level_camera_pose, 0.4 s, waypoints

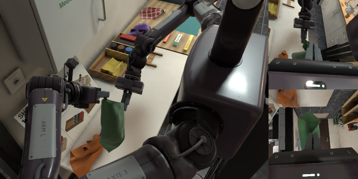R -43 770 594, -26 55 -79, 95 1 -31, 2. L -99 600 521, 61 62 50, 79 -37 -50, 3. Base. Camera 1781, 0 74 67, 100 0 0
R489693399474555421595501469002 L475650380561562550579463450003 B500500500

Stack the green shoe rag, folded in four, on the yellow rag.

R490689405468561428592502461003 L473654376558561554578438486003
